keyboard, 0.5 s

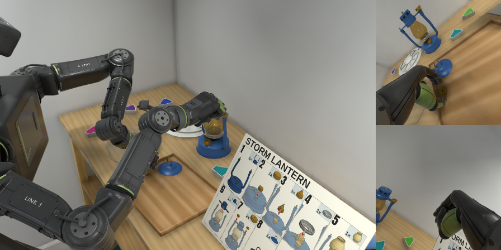R 67 567 954, 54 73 42, 58 -68 45, 0, tips 21 44 81, 18 47 124, 6 44 74, -10 40 66, -22 38 60. L -162 835 1074, 0 100 0, -77 0 -64, 38, tips 15 -21 124, 24 -73 125, 6 -74 125, -10 -40 66, -22 -39 60. Base. Camera 870, -1 53 85, 100 2 0

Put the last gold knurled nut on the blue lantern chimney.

L> d1 f11 s1
